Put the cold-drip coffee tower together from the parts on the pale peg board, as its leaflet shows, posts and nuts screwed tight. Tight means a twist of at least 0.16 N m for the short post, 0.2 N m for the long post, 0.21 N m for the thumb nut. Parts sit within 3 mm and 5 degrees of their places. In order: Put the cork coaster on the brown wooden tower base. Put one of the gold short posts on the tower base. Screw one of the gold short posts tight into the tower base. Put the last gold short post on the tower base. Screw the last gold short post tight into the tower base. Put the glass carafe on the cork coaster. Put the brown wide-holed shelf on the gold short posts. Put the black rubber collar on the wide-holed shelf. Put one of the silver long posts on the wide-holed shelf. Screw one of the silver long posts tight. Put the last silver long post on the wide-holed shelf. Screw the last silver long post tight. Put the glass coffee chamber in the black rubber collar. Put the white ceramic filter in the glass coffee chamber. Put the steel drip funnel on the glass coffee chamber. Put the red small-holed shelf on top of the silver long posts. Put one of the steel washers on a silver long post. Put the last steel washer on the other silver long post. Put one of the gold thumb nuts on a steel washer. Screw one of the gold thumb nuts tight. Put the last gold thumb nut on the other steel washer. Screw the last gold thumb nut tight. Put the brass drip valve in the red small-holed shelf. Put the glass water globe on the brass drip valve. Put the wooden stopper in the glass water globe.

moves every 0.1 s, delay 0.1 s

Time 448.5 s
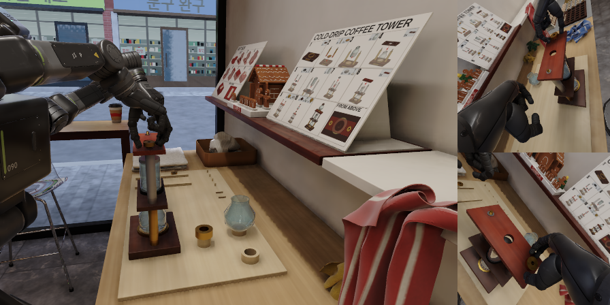C517 R453549440501600499569500573038t515520624i524573626m506572625r490541561l478539556e415510348 L436549507501600500419501559011t517472607i517435608m507457574r490460566l478461559e372527579

R500500499501449500500i500499500l501500504e529568505
R499501498500446501500e527556518
R499500498500444501500t500505500i500493500m500495500r500501502l500500501
R498498499500443501500
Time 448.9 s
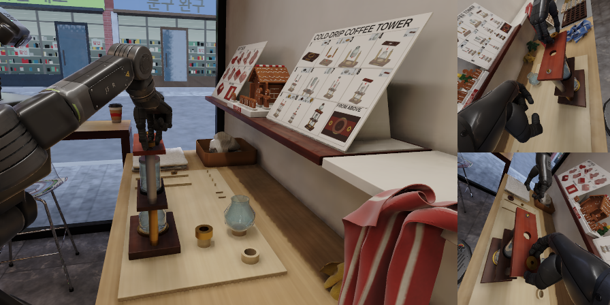C517 R454549440501600500498500600035t515521624i524571626m506571625r490539565l479539560e425532353 L436549507500600500419500559011t517472607i517435608m507457574r490460566l478461559e372527579

R498499500500442500500i500493500m500495500
R498499500500441500500t500504500i500493499m500495500e517500551
R498500500500448500500t500504500i500493499m500495500e511489545
R498499500499464500500t500499500i499498499m500495500e505483532
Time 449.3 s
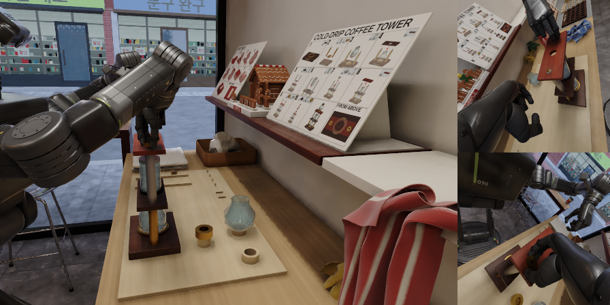C517 R453549441500600502426499567024t515525625i525565626m506564625r490540566l479539560e432533371 L436549507500600500419500559011t517472607i517435608m507457574r490460566l478461559e372527579

R499499499499483500500m500495500e500484514
R499499498499502500500t499505499i499496499m500499499
R499499497499521500500t500511498i499494499m500499499r500500498l500500498e494495478
R500499498500541500500t501514497i499492498m500497498r500500497l501500497
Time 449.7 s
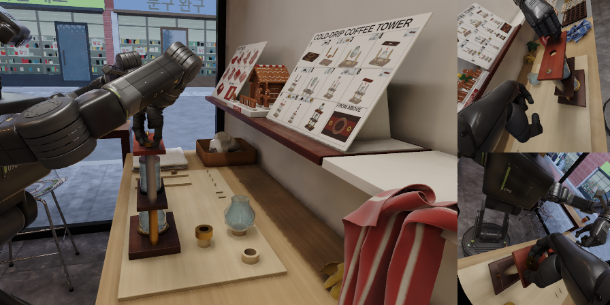C517 R453549441500600501424500565024t514525624i524564626m506563625r490540566l479539559e431529371 L436549507500600500419500559011t517472607i517435608m507457574r490460566l478461559e372527579

R500499498500554499500m500495498
R499499498500558499500r500500497l501501497
R499499499500558500500i499492498r500500497
R499499499501555500500t503511498r500500497l500500498
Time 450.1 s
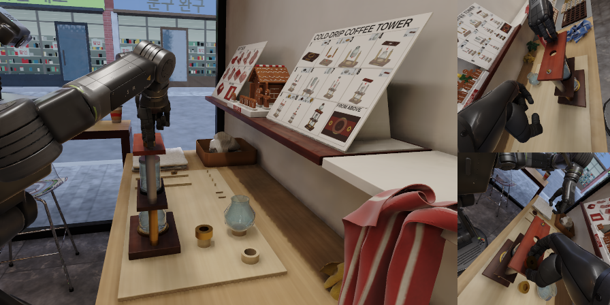C517 R454549440501600499494501600022t514526624i524564626m507563625r490540561l479540555e424527353 L436549507501600500419500559011t517472607i517435608m507457574r490460566l478461559e372527579

R499499500501553499500r500500497l500500498e477470476
R499499500501552499500e474453487
R498499499501551500500t504513497m499495498r500501497l500501498e476450498
R498499499501550500500
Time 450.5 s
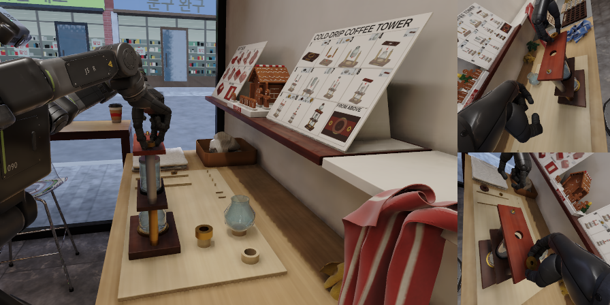C517 R454549440500600500565500576022t514526624i525563626m506563625r491540558l479540553e414510347 L436549507500600500419500559011t517472607i517435608m507457574r490460566l478461559e372527579

R499499500500551500500
R499499500500553499500r499501499l500501499e494462534
R499499500499555499500
R499499500499558499500e497466553
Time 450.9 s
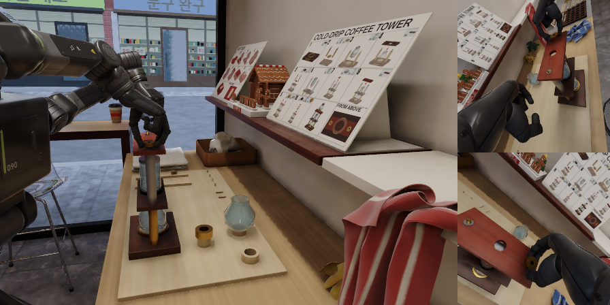C517 R453549439500600500600500509022t514526624i524563626m506563625r490541557l478541552e411495359 L436549507500600500419500559011t517472607i517435608m507457574r490460566l478461559e372527579

R499499500500557500500t505513497r500502499l500501499
R499499500500557500500e499482558
R499499500499558500500
R499499500499549500500
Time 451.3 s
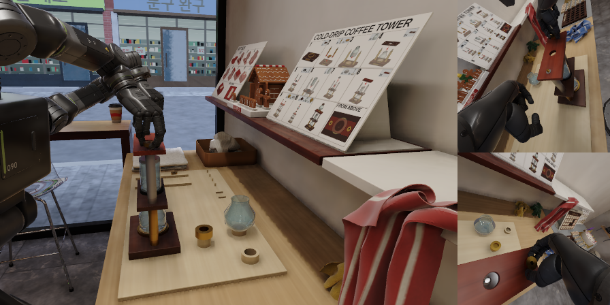C517 R453549439499600500573500432022t514526624i524563626m506563625r490543556l478542551e411487382 L436549507500600500419500559011t517472607i517435608m507457574r490460566l478461559e372527579

R500499500499533500500
R500499500500517500500
R500499500500507500500
hold
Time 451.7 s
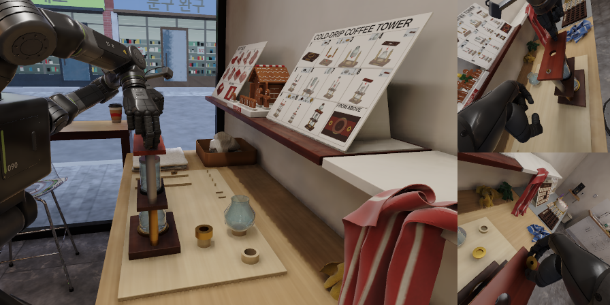C517 R452549439500600500548500412022t514526624i524564626m506563625r490543556l478542551e412488389 L436549507501600500419500559011t517472607i517435608m507457574r490460566l478461559e372527579

hold
R500499500500498500500t504512497
R500499500500492500500t502506499i499497499m500498499
R501499500500483500500t500499500i500501500m500501500e497497489
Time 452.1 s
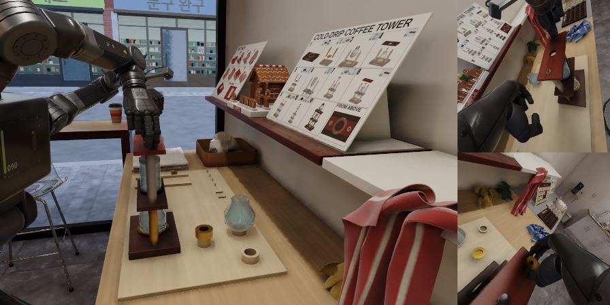C517 R452549439500600499552499415023t515526624i524564626m506563625r490543556l478542551e412488389 L436549507501600500419500559011t517472607i517435608m507457574r490460566l478461559e372527579

R501499500500468500500
R500500500500455500500t500499500i500502500m500502500
R500500499501449500500t500498500i500502500m500501500e499507453
R499499499501448500500t500497500i500504500m500503500
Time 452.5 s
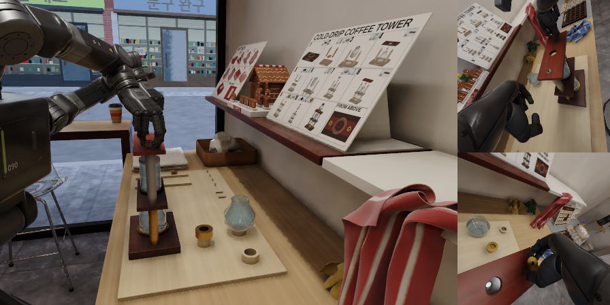C517 R453549439500600499591500458027t515523625i524566626m506566625r490543556l478542551e411489374 L436549507500600500419500559011t517472607i517435608m507457574r490460566l478461559e372527579

R499498500500448500500t500494500i500508500m500507500r500499502l500500502
R499500500500448500500t500496500i500506500r500498506l501498505e502527454
R500500500501448500500t500499500r500499504l501497506
R499499499501449500500t500502500i499501500r500497504l500499503
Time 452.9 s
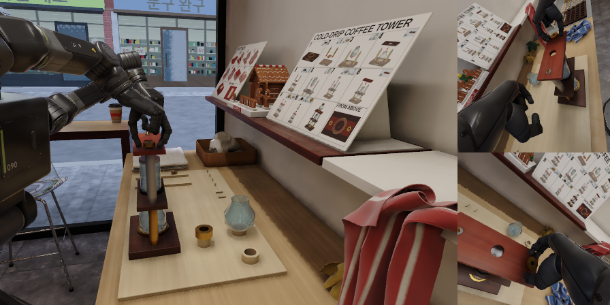C517 R454549440501600499595500532039t515519625i524573626m506572625r490541561l479540555e412499354 L436549507500600500419500559011t517472607i517435608m507457574r490460566l478461559e372527579

R499499499500449500500m501501500r500498504l500500502
R500499499501452500500l500500502e513541484
R500499500501462501500
R500499499501474501500t500503500i500497500m500497500r500501502l501499502
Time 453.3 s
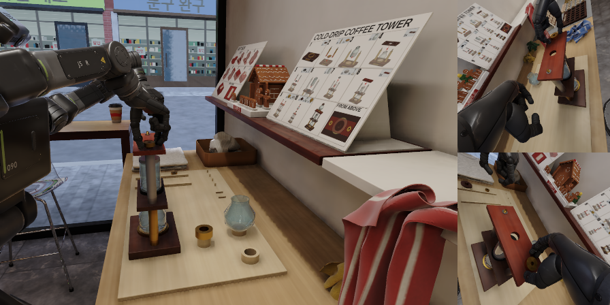C517 R454549440501600500554500584037t515521625i523573626m507573625r490539564l478540558e416515346 L436549507501600500419500559011t517472607i517435608m507457574r490460566l478461559e372527579

R499499499500486500500t500506500i500494500m500495500
Rt500506500i500494500m500495500
Rt500501500i500494500m500495500
Ri500494500m500495500
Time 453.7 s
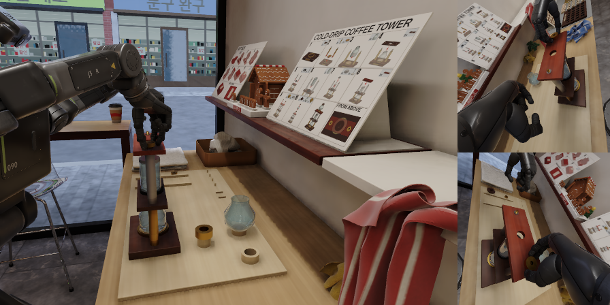C517 R454549440501600500543500590028t515524625i523566626m507567625r490540566l479539559e417517346 L436549507501600500419500559011t517472607i517435608m507457574r490460566l478461559e372527579

Ri500494500m500495500
R499499500501501500500i500498500m500495500
R499499499500507500500m500494499
R499499498500516500500t500504499i500497499m500499499
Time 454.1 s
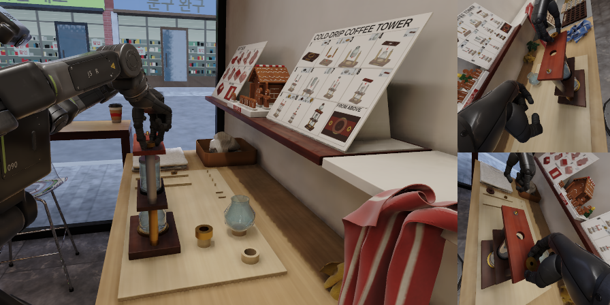C517 R454549440501600500547500588025t515523625i524563626m507562626r490540566l479539559e417517346 L436549507500600500419500559011t517472607i517435608m507457574r490460566l478461559e372527579

R499499498500529500500t501509498i500494498m500498498r500500499
R499500498500542500500t501512498i499493498m499497498r500500497l500500497
R499499499500549500500t502510498
R499499499500552500500t502510498m500496499r500500497e495463530
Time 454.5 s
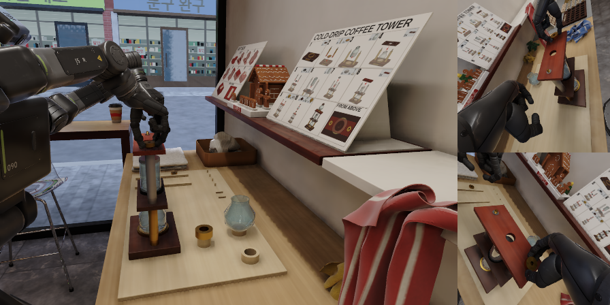C517 R454549440500600499586500551023t513525624i524563626m506563625r490540563l479539557e414506350 L436549507500600500419500559011t517472607i517435608m507457574r490460566l478461559e372527579

R499499499500552500500t503511498i499492498m500495499r500500497l501501498
R499499499500552500500t503512497m500495498l501501498
R499499500500553500500t504513497m500494498r500500497l501501498e499473550
R499499500499553500500l500500498
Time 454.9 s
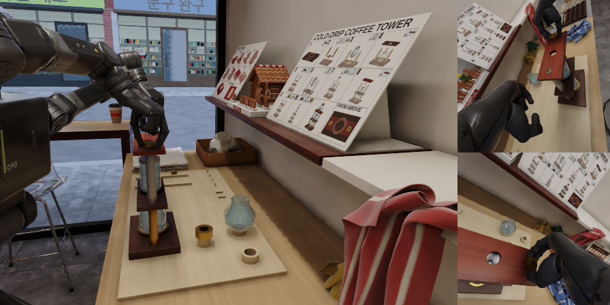C517 R454549439500600500597500477022t513525624i525562626m506562625r490540560l479540555e413494367 L436549507500600500419500559011t517472607i517435608m507457574r490460566l478461559e372527579

R498499500499553500500r500501497l500500498
R499499501500551500500i498492498l500500498e502493548
R499499501500540500500
R498499500500527501500t506513497r499501499l500501499e498496526
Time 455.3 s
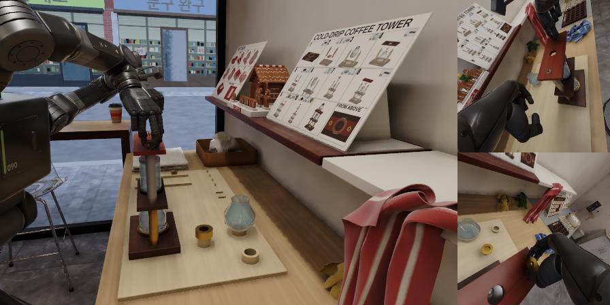C517 R453549439501600499559499419022t512525624i524562626m507563626r491541558l479540552e414490386 L436549507501600500419500559011t517472607i517435608m507457574r490460566l478461559e372527579

R499500500501515501500
hold
Rr500501499l500501499
hold
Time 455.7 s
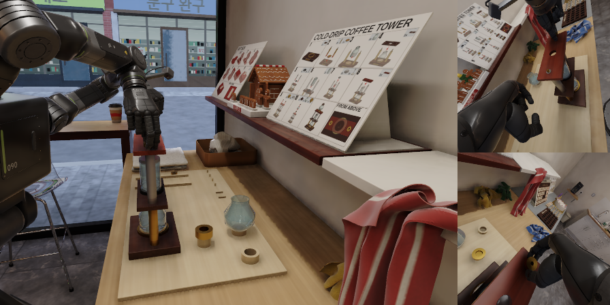C517 R453549439500600499548499412022t513525624i524562626m507563626r490542556l478542551e413489389 L436549507501600500419500559011t517472607i517435608m507457574r490460566l478461559e372527579

Rt506511498i498493498m499494498
R499499500500494501500t502504499i499497499m500498499
R499499500500485501500t500499500i500501500m500501500r500499501l500499501
R499500500501474501500t500499500
R499500500501466501500t500498500i500501500m500502500e497500472
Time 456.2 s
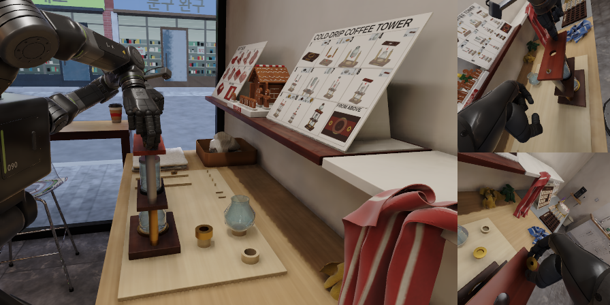C517 R453549439500600498560499420025t513524624i524564626m506564626r490542557l478541551e413489384 L436549507500600500419500559011t517472607i517435608m507457574r490460566l478461559e372527579

R499499499501461500500t500498500i500502500m500502500
R499499499500460500500t500496500i500505500m500505500
R499499499500467500500t501495500i500510499m500508499r500499504l500500502
R499499500500476500500t502504500i500500499m500497499r500499509l501498508
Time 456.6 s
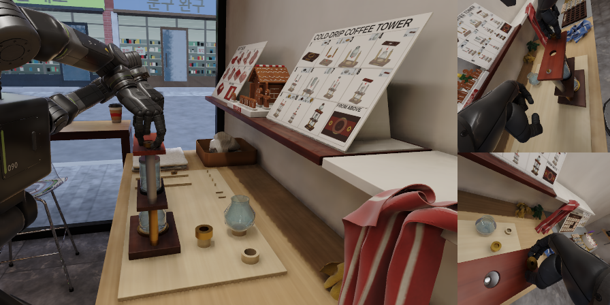C517 R453549439500600499593500464032t513521624i524567626m506568626r490541557l478541552e412491370 L436549507501600500419500559011t517472607i517435608m507457574r490460566l478461559e372527579

R500499500501487500500t502507500i499492499
R500499499501495500500i499494500m500495500e498499495
Rt500502500i500494500m500495500
R499499499500501500500t500502500i500499500m500499500
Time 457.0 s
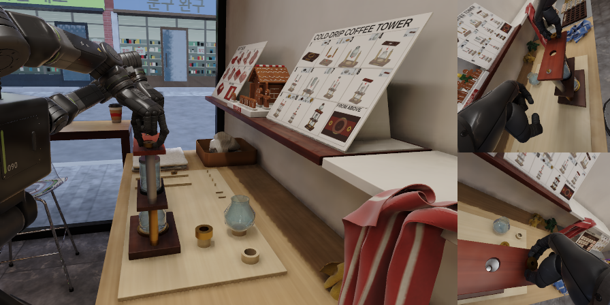C517 R453549439500600499598500481026t515524625i524564626m506566625r490540566l479539560e412492367 L436549507501600500419500559011t517472607i517435608m507457574r490460566l478461559e372527579

R499500499500510500500t501511497i499495498m500496498r500500498l500500499
R499500499500522500500t502520494i498492497m499492496r500500497l501500497
R499499499500528500500t502524493i498489497m499490496r500500497
R500499499500529500500i498489497r500500497l501501497
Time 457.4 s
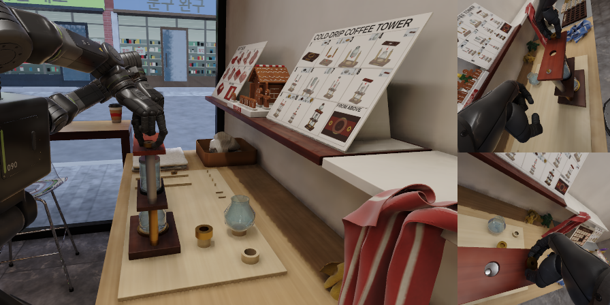C517 R453549440500600499592500461022t513527624i524563625m506565625r490540564l479539558e412490374 L436549507500600500419500559011t517472607i517435608m507457574r490460566l478461559e372527579

R500499498500530500500t505522494m500489496r500500497
R499499498500530500500r500500497l500500498e500496529
R499499498500530500500t508522493r500500497l500500498
R499500498500529500500
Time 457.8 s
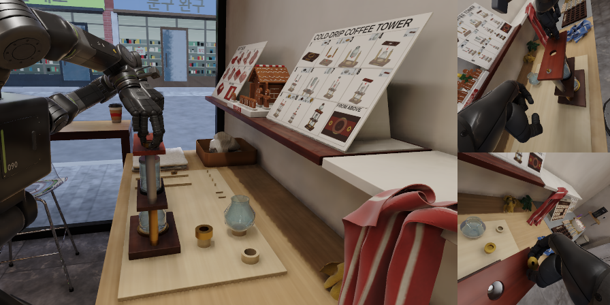C517 R453549440500600500567500426021t511527624i524562625m507565625r490540560l479540555e413489385 L436549507500600500419500559011t517472607i517435608m507457574r490460566l478461559e372527579

R499500498500519500500t509522493r500501497l500501498
R499500498500508500500
hold
Rt510522493m499488495r499501499l500501498
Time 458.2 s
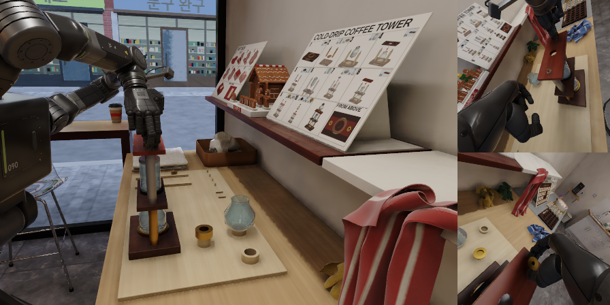C517 R453549440500600500549500413021t511527624i524562625m507565625r490541557l479541553e414489389 L436549507500600500419500559011t517472607i517435608m507457574r490460566l478461559e372527579

Rt509519495i498492497m499490496r500501499l500501499
R499499499500494500500t504508499i499496499m500496499
R499500498500486500500t499500500i500501500m501500500r500499501l500499501
R498500498500475500500t500499500i500501500m500501500r500499501e497497482
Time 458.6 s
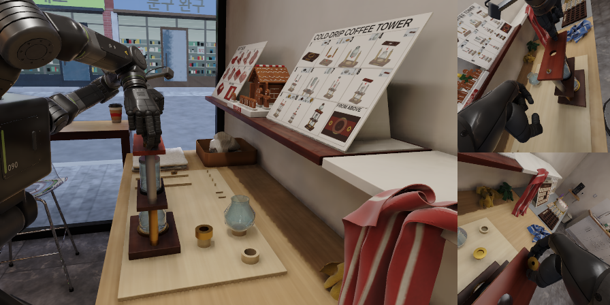C517 R453549440500600499554499416023t511526624i524562625m507565625r490542557l478541551e413489387 L436549507500600500419500559011t517472607i517435608m507457574r490460566l478461559e372527579

R498500499500466500500t499499500i500502500m500502500
R499499499500461500500t499499499i500502500m500503500
R500499499500461500500t500497500i500504500m500505500
R500499500500467500500t502495500i500509500m500506500r500500503l500500503e498507471
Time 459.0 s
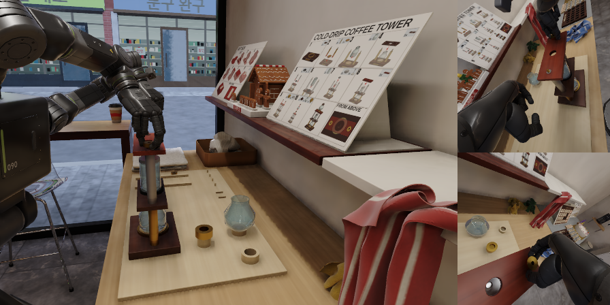C517 R453550439500600499588500452028t511524624i524565626m507568625r490541558l478540552e413491373 L436549507501600500419500559011t517472607i517435608m507457574r490460566l478461559e372527579

R500499500500476500500t504503500i500499500m500498500r500500509l501499507
R499499500500487500500t504507500i500495500m500495500
R499499499501495500500t502506500i500494500
Rt501500500i500494500m500495500
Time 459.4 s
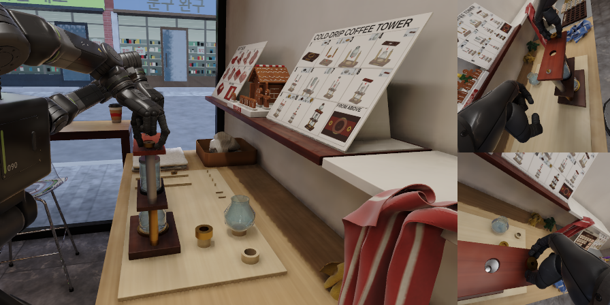C517 R453550439500600499598500480026t514525624i524565626m507567625r490540566l479539559e412492367 L436549507501600500419500559011t517472607i517435608m507457574r490460566l478461559e372527579

R500499499i500494500m500495500
Rt501504499i499498499m499499499
Rt502518496i498494497m499495497r500500498l500500499
Rt503530491i498489496m499490495r500500497l500500497
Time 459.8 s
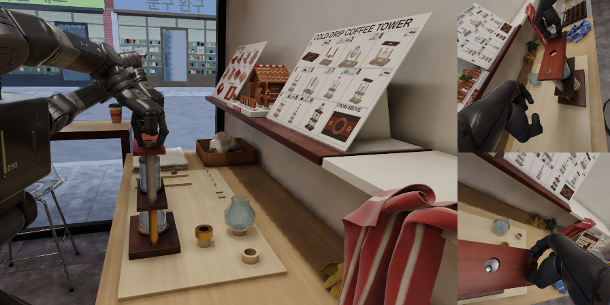C517 R454549439500600499598500481025t515524624i524563626m506565625r490541566l479539559e412492367 L436549507500600500419500559011t517472607i517435608m507457574r490460566l478461559e372527579

R499499499500501500500t504533488i498485495m500486494
R500499498500510500500i498484494r500500497l501500497
R500498498500521500500t503532488i497483494m499485494r500500497
R500498499500528500500l501501498
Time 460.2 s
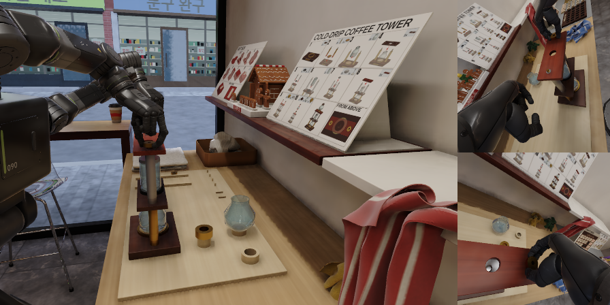C517 R453550439500600499596500471021t514527624i524562625m507564625r490541562l479539556e412491371 L436549507501600500419500559011t517472607i517435608m507457574r490460566l478461559e372527579

R500498499500530500500m499485494r500500497l500500498
R500498498500530500500t509532488l500500498e499493530
R500498497500530500500t512532488i497486495m500484493r499500497l500500498
R499498497500530500500
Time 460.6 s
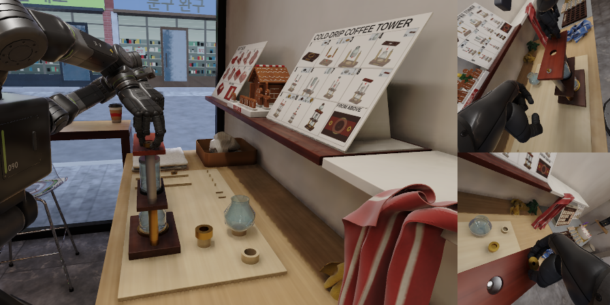C517 R453549440500600500575500434020t506528623i524560625m506565625r491540559l479540553e413489383 L436549507500600500419500559011t517472607i517435608m507457574r490460566l478461559e372527579

R499499498499529500500t515532488r500501498l500501499
R499499498499520500500t516532488l500501499
R498499498500509500500t518532488
Rt519532487r500501499l500501499
